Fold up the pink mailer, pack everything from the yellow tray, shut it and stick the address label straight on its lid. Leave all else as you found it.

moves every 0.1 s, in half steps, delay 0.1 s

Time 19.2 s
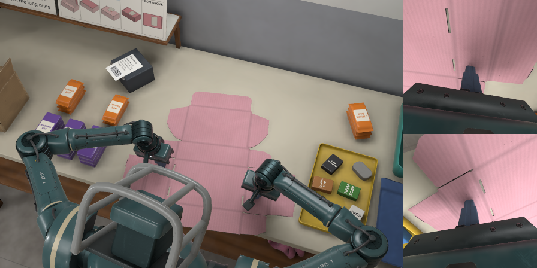C556 R534827412492598518407486535000e592771350 L460827442517598508408513536000e377770423

R535470524489498494500 L481468535493498510500
R556484541483496492500 L470480560492498517500
R568496553481494491500 L465492577491496519500
R564506550481494491500 L467504572491496519500
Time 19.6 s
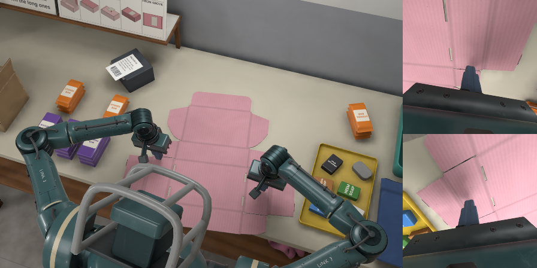C556 R541821417495599511407492534000e591768353 L456822449510599504407508535000e379766424

R550506539486496493500e482490532 L474508554493498514500
R529504520493498494500 L485506529497500508500
R511502506
hold
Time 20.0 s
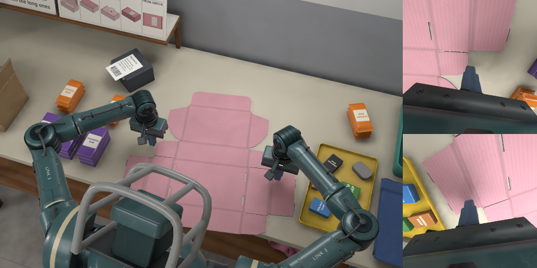C556 R552822425499600500405500532000e587767360 L451822460500600499406500533000e384766426

hold
hold
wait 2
R511502530500488500500 L508498479502492495500
R522508558500476500500 L517498455506486489500
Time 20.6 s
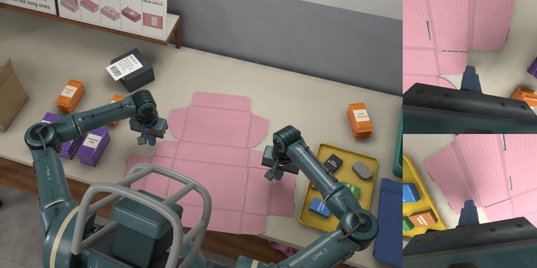C556 R552822425500600500405500532000e587767360 L451822460500600500406500533000e384766426

R525516559500476500500 L525500438510482484500
R523524545500480500500 L529504434511478482500
R515530524502488499500 L527514439510480482500
R506532508 L519526454507486486500
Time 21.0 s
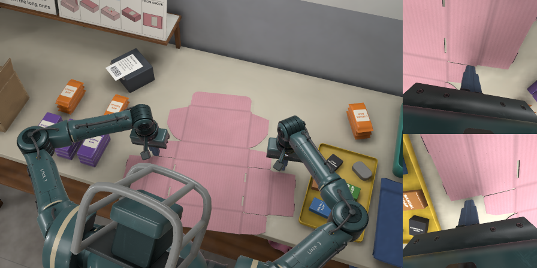C556 R557825436500600500401500517000e583769366 L456822449510599507403508521000e378767424

R501520502 L511528475e497506497
R499508498500500500500 L507520490501498497500
R499506494 L504510498
R498506486
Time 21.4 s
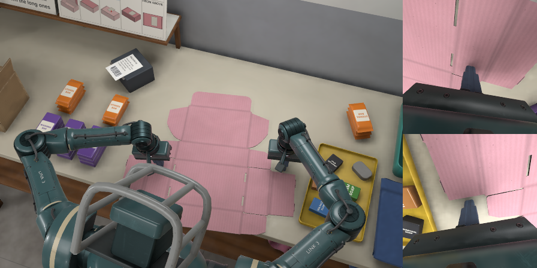C556 R558829437500600501401500515000e582770367 L458827442515598511402514515000e376769423

R495506469498504501500
R493506455498510501500
R490506450498512501500
R490506450500514500500e524496465
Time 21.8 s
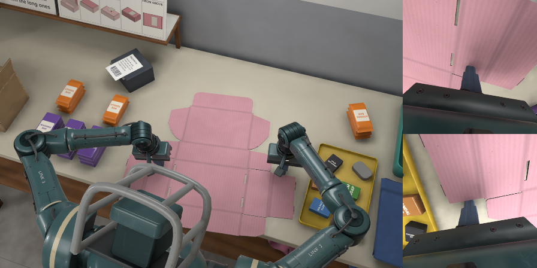C556 R557829432500600501402500518000e585770363 L458827442516598511402514515000e376769423

R492506449498514501500
R492506449498514501500
R493506455498512501500
R492506464498510501500
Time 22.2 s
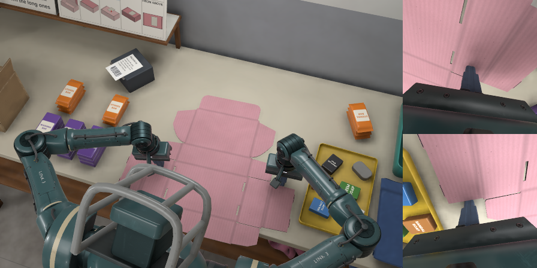C556 R555829422500600501404500527000e590770356 L458827442516598511402514515000e376769423

R495508478
R496504491 L500504500
R498492501 L500494500500508500500
R498478510 L499484503499518503500
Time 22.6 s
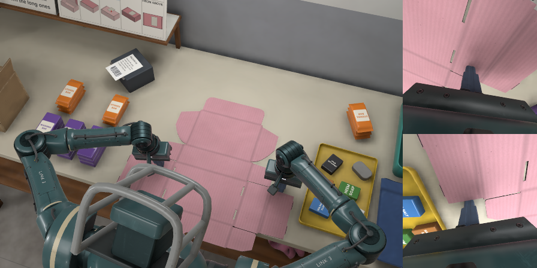C556 R554829418500600501405500531000e591770353 L458827442516598511402514515000e376769423

R490470531 L494470511497524503500
R480476542 L490468526496524506500
R484488532 L479482551493516514500
R494496511 L471496571489508520500
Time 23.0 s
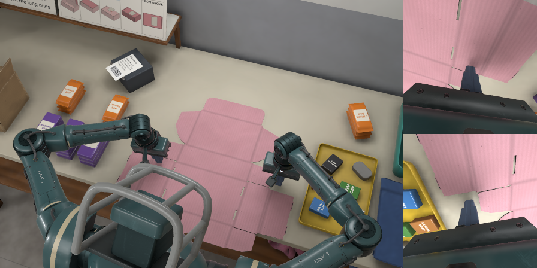C556 R552824423500600500405500531000e589768358 L457822445514599507405512529000e377767423

L468504570489502520500
L473504556492500517500
L484502532496500511500
hold
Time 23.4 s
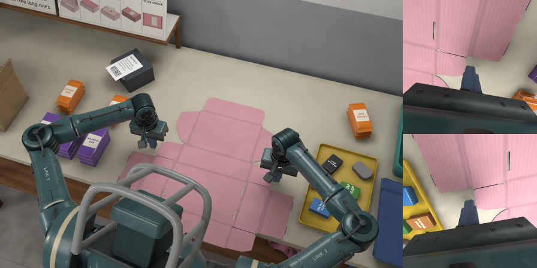C556 R551824425500600500405500531000e588768359 L451822458501600499405501532000e383766426

R500500500
hold
hold
hold
hold
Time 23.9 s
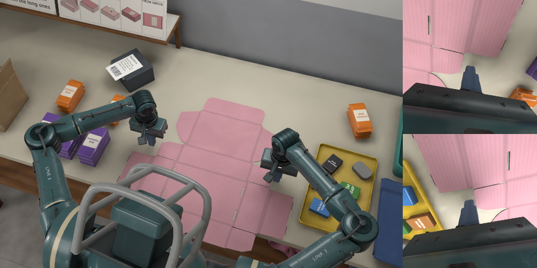C556 R551824425500600500405500531000e588768359 L451822460499600499405500532000e384766426

R500512500499502498500 L503518497502502499500
R501524502 L506532495
R499528503 L506534495e503508501
R496520502 L505526496e503502501
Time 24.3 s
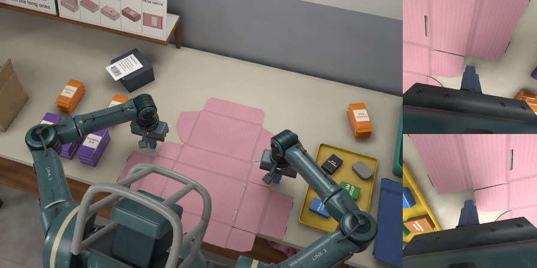C556 R551827425501600500405501532000e587769360 L451826459500600500405500533000e384768426

R494510501 L506514495
R492504501 L507506497
R491500504 L511506495
R491500504 L515504493
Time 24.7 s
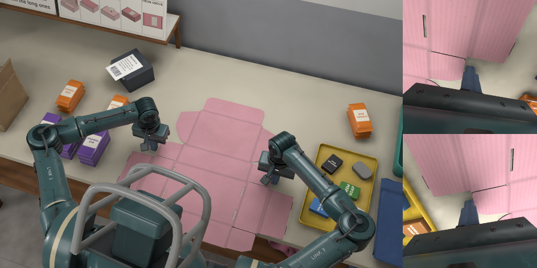C556 R549829425501600500405501532000e587770360 L452828459499600500405499532000e385768427

R495502502 L513506494
R496506502 L511508495
L511510495
L511508495
R496500500 L513504494
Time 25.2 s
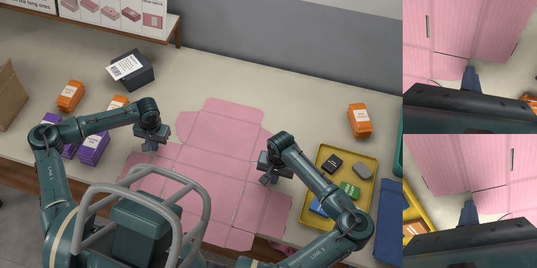C556 R549829425501600500405501532000e586770361 L452828459498600501405498532000e385768427

R496492500 L513496494
R494478501 L516482493
R488466503e499480503 L517466494
R480458505e495476509 L522458495
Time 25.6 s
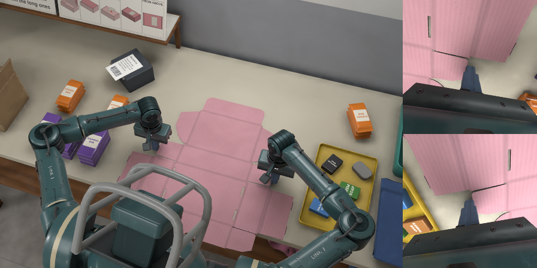C556 R550826425502600500406502533000e587770361 L453826458498600500405498532000e386767427

R475456507502500504500 L527458492498502495500
R469460510504500514500 L531462490496502486500
R467470510508498523500 L534468489492502477500
R468482512512498536500 L534478489488502464500
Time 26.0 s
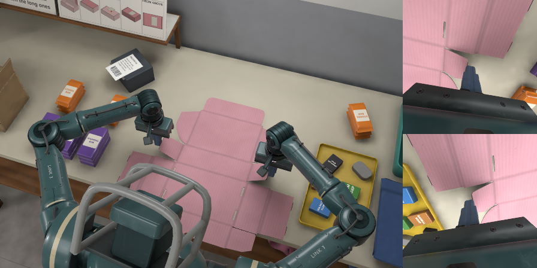C556 R546817426497600501406497533000e586765362 L457817457503600499406503533000e387764427

R470488511514500544500 L534488489485500456500
R476492509514500540500 L526492490486500460500
R483492506511500534500 L516492493487500466500
R504502498502494530500 L494500501482506475500
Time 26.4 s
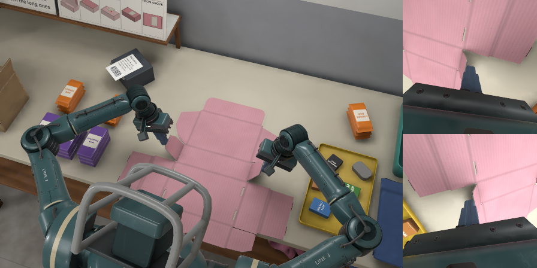C556 R540814428470595510410468531000e589769357 L463814455530595489410531532000e381768425

R527510492494490529514 L474510510476512480514
R543514489486484537507 L460514518469516479507
R549512491485480544516 L457514522462518475516
R536504501488482541500 L472506521465518476500
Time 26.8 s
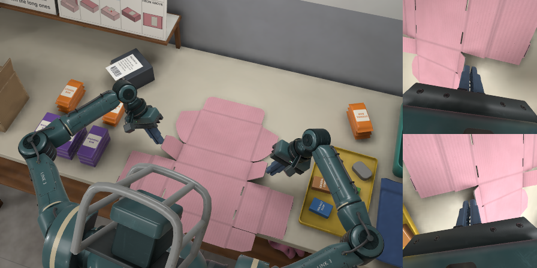C556 R546816427447585501419448526004e591774353 L457816458543585468420552530004e378773423

R517498512488484532526 L491500519469516481526
R506492519488486527500 L505494520476514485500
R505492520489488525518 L509494520476512487518
R504494518492490521500 L507494515482510489500
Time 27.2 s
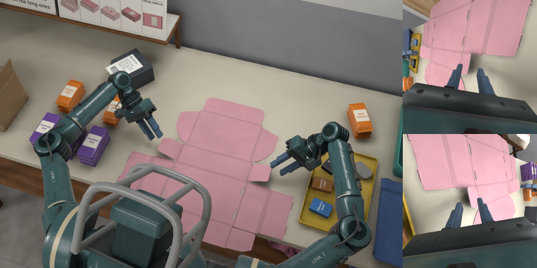C556 R550815429428569488431432523039e586779360 L455816462549569446432569526039e387777427

R502496514494492516500 L504494509485508491500
R501498506497496508500 L501496506
hold
L500500500500500500500
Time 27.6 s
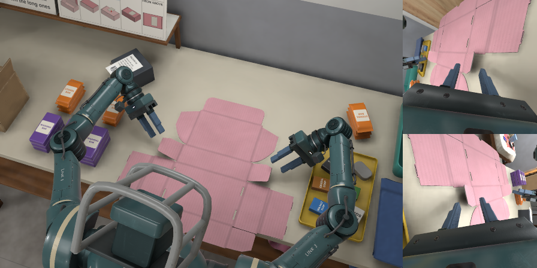C556 R551814432423561482437426522044e579780368 L456815464550561438437574522044e397778429

hold
hold
hold
R491508500502500505500 L509506496498500496500
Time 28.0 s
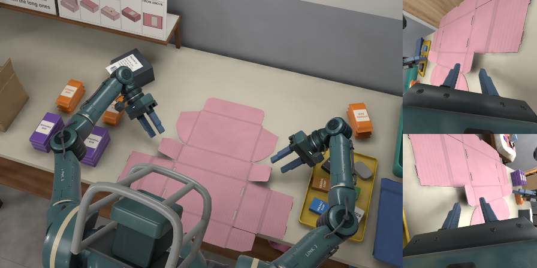C556 R551814432423561482436426522044e580780368 L456815464550561438437574522044e397779429

R482518499504500509500 L517512490497500493500
R474522501503500507500 L526518484497500493500
R469520503502500504500e499510498 L529518482e497508497
R462518504e498506501 L531518481
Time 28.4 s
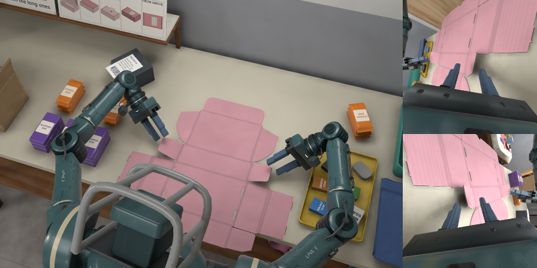C556 R547818432420558483440423520044e580782367 L460818462552557437440577521044e398781429

R462518504 L531518481
R466516502 L526516484
R472512502500500500485 L521512488500500500485
R486508502 L513508494
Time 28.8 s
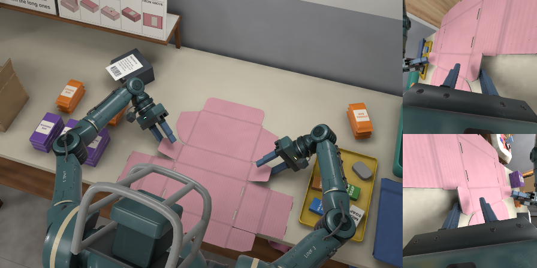C556 R539821432420557483440422520043e579784367 L466821458552557437440577521043e398782429

R496504502500500500462 L505506496500500500462
R500504500
R499504498 L499502498
hold
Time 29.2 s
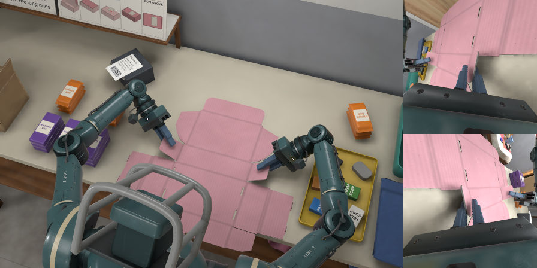C556 R538822432420557483440422520007e579785368 L467822457552557437440577521007e398783429

L500502500
hold
R500502500
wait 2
R498496496513500490500 L500494496517500499500
R497490493528500479500 L499486492535498499500
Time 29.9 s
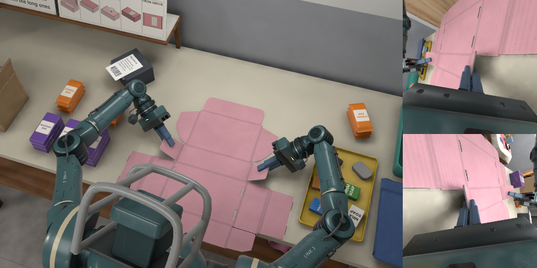C556 R538822432420557483440422520002e579785367 L467822457552557437440578521002e398783429

R491486489543502469500 L497484488552496498500
R489486485551504468500 L493484485559496495500
R493490484558498482500e547492419 L490488487555502477500
R498494486561488503500e535508423 L487494491545512460500
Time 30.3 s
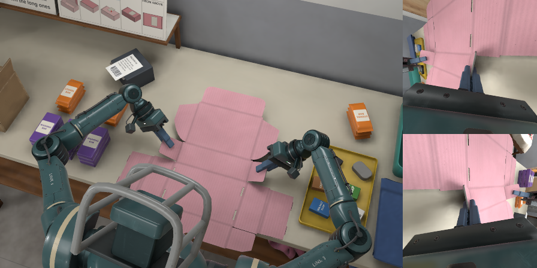C556 R536819430432573503427432501002e588782356 L467819454554574460441568544002e382780424

R502494486563478513500 L486494493541522450500
R502488486563474513500 L486490493542526452500
R501482488561472509500 L489482494543528454500e462514469
R503478492560468506500 L489480496543532459500
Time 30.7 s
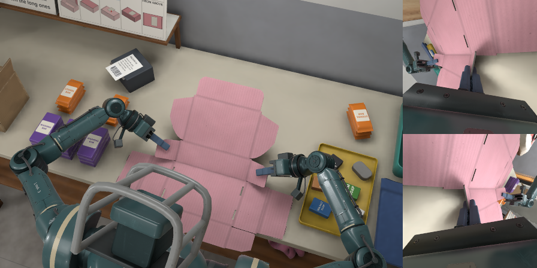C556 R536817427425562525434435462002e593785341 L464817452573563473471564571002e369784416

R503478492559464504500 L491478495544534460500
R503482492557462500500 L493480494545536464500
R501486493556460497500e495514502 L494482496547540468500
R500490496554460493500e492510512 L497486497547542472500
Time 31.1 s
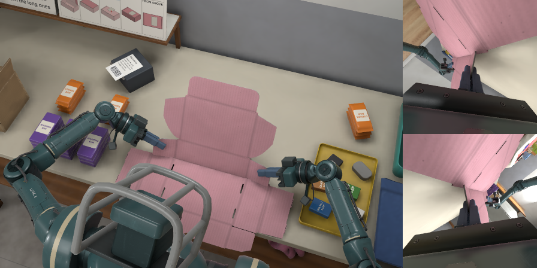C556 R537813425416546528451457424002e593791336 L462813451584547471507543590002e365788412

R500494496554458489500 L498492496548542476500
R500496496552458485500 L500496496550542479500
R498498496553460480500 L499500494552542483500
R498498495551462477500 L499500494555540486500
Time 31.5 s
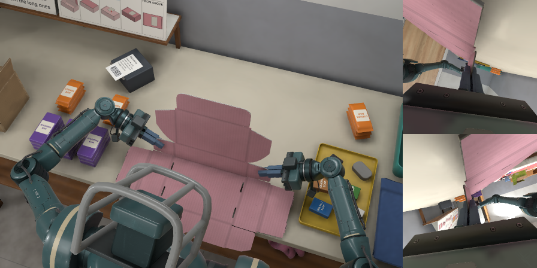C556 R537811424410540519477494403002e591794339 L462810450582542461540506591002e369791413

R497498493551462472500 L501500493557538490500e511494510
R497502493549464469500 L500502491557536494500
R494512492549466467500e503486507 L500512489558534498500
R491522491547466463500 L500522489560532501500
